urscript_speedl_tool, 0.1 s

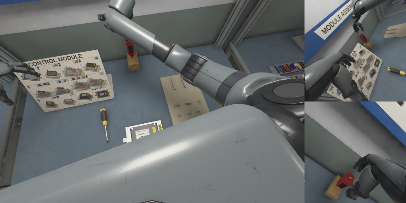R -138 483 599, 1 100 0, -18 0 98, 64, tips 17 7 124, 27 86 125, 6 87 125, -16 87 121. L -460 415 239, 0 100 0, -34 0 -94, 96, tips 17 16 120, 29 -109 121, 6 -110 123, -18 -110 119. Base. Head -20 66. Camera 1637, 0 91 40, 100 0 0

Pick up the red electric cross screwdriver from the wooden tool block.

speedl(in_tool([-0.002, 0.054, 0.094, 0.00, 0.00, 0.00]), a=5) # right
rq_move(85) # right
set_thumb([0.000, 0.000, 0.000]) # right
set_index([0.000, 0.000, 0.000]) # right
set_middle([0.000, 0.000, 0.000]) # right
set_ring([0.000, 0.000, 0.000]) # right
speedl(in_tool([0.000, 0.000, 0.000, 0.00, 0.00, 0.00]), a=5) # left
rq_move(0) # left
set_thumb([0.000, 0.000, 0.000]) # left
set_index([0.000, 0.000, 0.000]) # left
set_middle([0.000, 0.000, 0.000]) # left
set_ring([0.000, 0.000, 0.000]) # left
set_base([0.000, 0.000, 0.00])
set_head([0.00, 0.00])
